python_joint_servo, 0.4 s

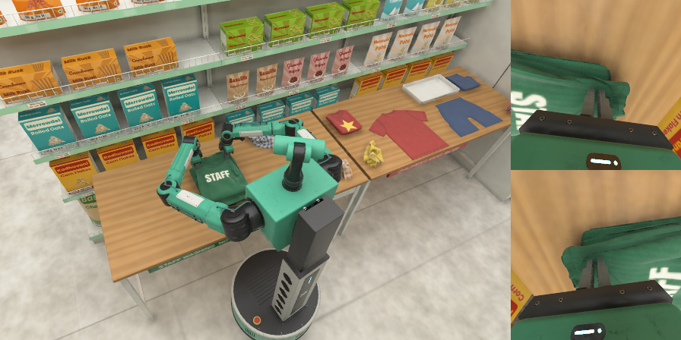R joints 74 19 -89 72 79 -77 -28, 680 -62 860, 1 9 -100, -99 16 0, 8. L joints 71 21 -81 66 -103 81 124, 709 118 861, -1 -9 -100, 99 -17 0, 7. Torso joints 673. Base. Camera -471 596 2359, 50 -39 -77, -57 -82 4
right.servo_j([1.294, 0.334, -1.550, 1.252, 1.384, -1.345, -0.484])
right.gripper.move(0.008)
left.servo_j([1.241, 0.375, -1.418, 1.153, -1.792, 1.418, 2.161])
left.gripper.move(0.007)
torso.move(0.673)
base.move(0.000, 0.000, 0.000)

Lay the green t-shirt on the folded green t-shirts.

right.servo_j([1.294, 0.321, -1.543, 1.199, 1.388, -1.343, -0.524])
right.gripper.move(0.009)
left.servo_j([1.248, 0.344, -1.416, 1.080, -1.788, 1.412, 2.119])
left.gripper.move(0.009)
